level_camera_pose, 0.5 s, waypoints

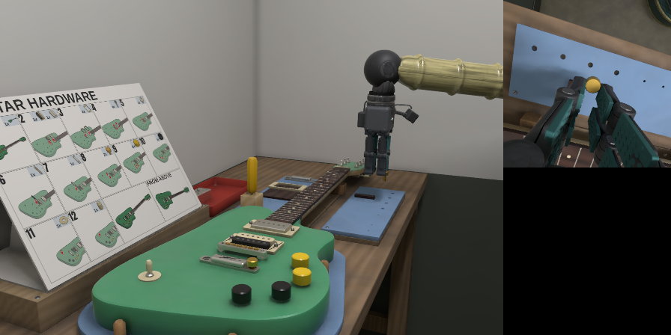R 300 281 1139, -1 100 0, -43 -1 -90, 16. Base. Camera 379, 0 24 97, 100 0 0
R575570535499600500457499410016 B500500500

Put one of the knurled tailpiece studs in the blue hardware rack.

R576580535500600500457500410011
